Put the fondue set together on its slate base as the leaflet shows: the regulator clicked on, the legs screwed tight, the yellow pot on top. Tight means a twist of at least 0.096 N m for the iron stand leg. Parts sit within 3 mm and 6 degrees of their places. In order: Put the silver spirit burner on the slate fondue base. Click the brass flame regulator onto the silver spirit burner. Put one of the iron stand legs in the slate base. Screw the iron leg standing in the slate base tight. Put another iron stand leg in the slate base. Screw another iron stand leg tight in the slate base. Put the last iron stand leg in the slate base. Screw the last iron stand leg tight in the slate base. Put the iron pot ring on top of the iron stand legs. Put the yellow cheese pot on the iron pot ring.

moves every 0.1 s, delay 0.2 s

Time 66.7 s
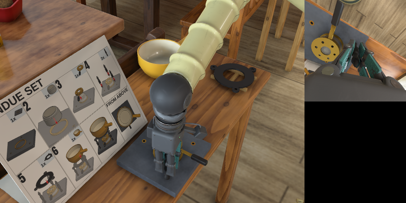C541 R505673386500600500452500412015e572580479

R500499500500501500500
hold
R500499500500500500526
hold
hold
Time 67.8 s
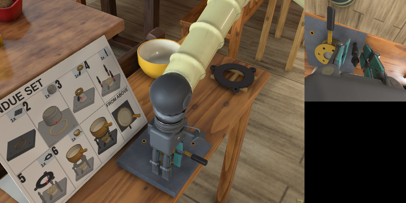C541 R505672386500600500442500419040e573577478

R500463500
R500466503500498500500
R501473509500496500500
R502478521500492500500
R504481533500487500500
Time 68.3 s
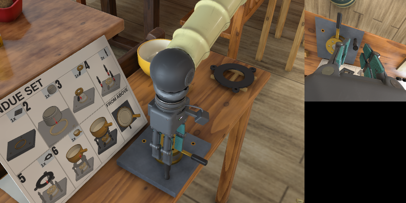C541 R505654387500600500444500417040e578571480

R506486539500483499500
R506490541500482499500
R505493541501483500500
R506494542501483500500
R506495542500482500500
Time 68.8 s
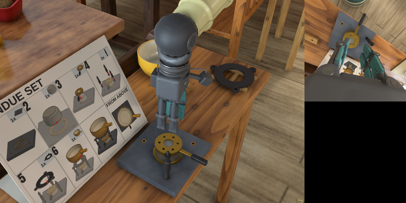C541 R507646404500600499465499406040e585572495

R506496543500482499500
R506498542500483499500
R506499542501483500500
R506499542501482500500
R506499542500482500500
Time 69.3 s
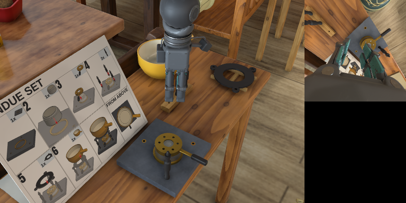C541 R511644427500600499498499400040e594578514

R505500542500483500500
R505500542501483499500
R505502542501483499500
R505504541500483500500e518518525
R505506537500485500500e516518522
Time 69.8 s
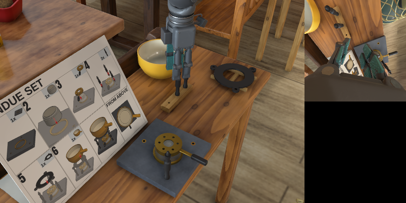C541 R515644453500600500535500406040e607586532

R504509530501487500500
R503512518501491500500
R501514509
R500512503500499500500
R500507500
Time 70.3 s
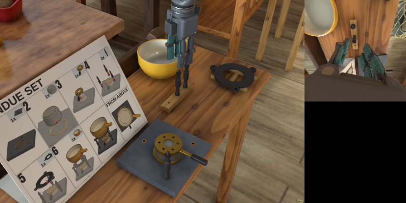C541 R517649469500600500556500417040e614594541

R500502500
R500500500
hold
hold
R500509499
R500519500
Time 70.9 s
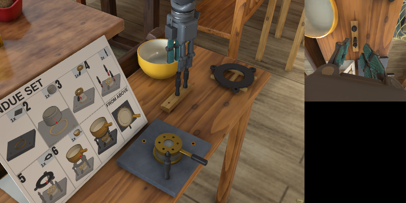C541 R517652470500600500556500417040e614595541

R499528500
R500531500
R500529499
R500523500e496513503
R500518500e497512503
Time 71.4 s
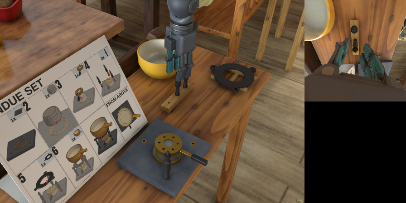C541 R517664470500600500556500417040e612601543

R500513500
hold
hold
R500500500500500500460
hold
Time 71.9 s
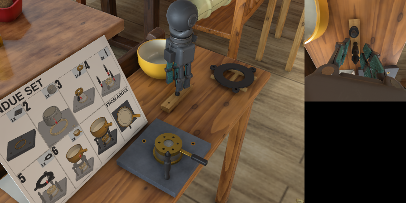C541 R517671470500600500556500417040e611604544

hold
hold
hold
hold
R500492499
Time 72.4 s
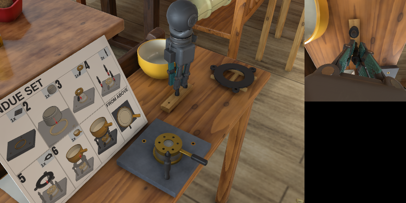C541 R517672470500600500556500417014e611604544

R500483499
R501475499
R501472500
R500476500
R499483499
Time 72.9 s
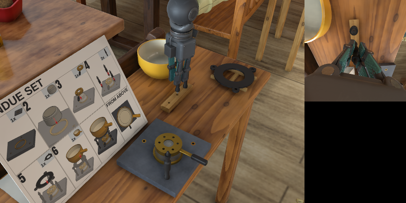C541 R517665470500600500556500417014e612601543

R499491499
R500497500
hold
hold
R495500489500496500500
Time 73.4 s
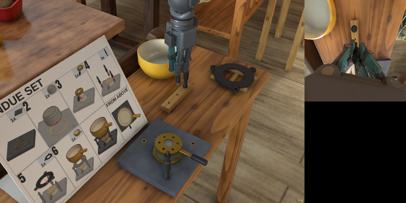C541 R517657470500600500556500417014e613597542

R489500478500492500500
R483500467501488500500e472503481
R479500460501484500500
R477500455500483500500
R477500454500483500500
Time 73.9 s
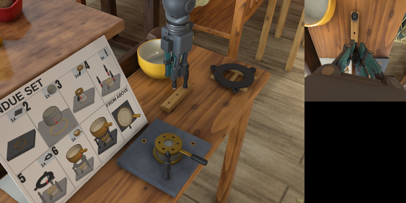C541 R512658462500600500565500424014e605598537

R477501454500483501500
R477502455499482501500
R478504456499482501500
R479506457500483501500
R481508461500486501500
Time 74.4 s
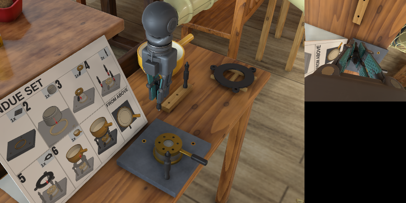C541 R498658435500600500588500453014e582600516

R484511469500489500500e478512475
R490513481500493500500
R496514492500496501500
R499510498
R500506500
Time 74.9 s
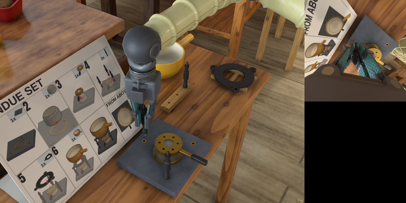C541 R489664419501600500596499472014e573604505

R500503500
hold
hold
R500502500
R500505501
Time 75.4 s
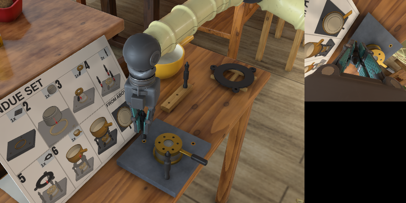C541 R489667418500600500597500474014e572606505

R500507501
R500506500
R500505500
R500504500
R500502499
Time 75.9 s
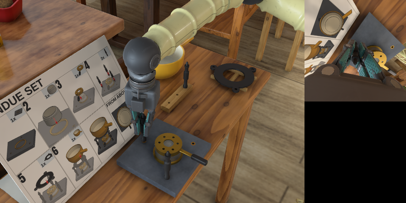C541 R489670418500600500596500474014e572607505

hold
hold
R500502499500521500500
R500503499500541500500
R500503499500548500500
R500503499500549500500
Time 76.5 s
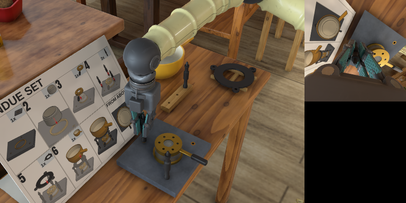C541 R489670418500600500589500453014e572606505

R500503499500549500500
R500503499500549500500
R500503499500549500500e503487495
R500503499500549500500
R500503500500549500500
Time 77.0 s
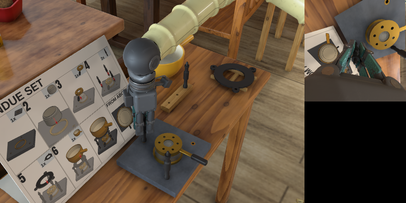C541 R489670418500600500507500400014e574597501

R500503499500550500500
R500503499500550500500
R500503499500549500500
R500503499500549500500
R500503499500549500500
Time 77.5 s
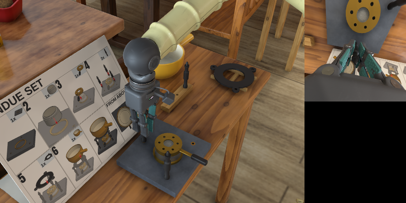C541 R489670418500600500430500429014e576589498

R500503499500549500500
R500503499501549500500
R500503499501549499500
R500503499500546499514
R500503499500529500512
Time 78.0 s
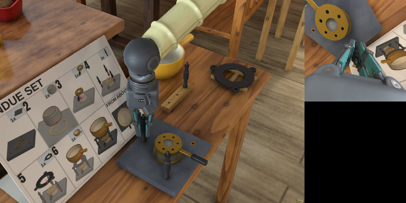C541 R489671418500600500403500523014e579575488

hold
hold
R501500501500496500500
R501500500500477500500
R500500500500456500500
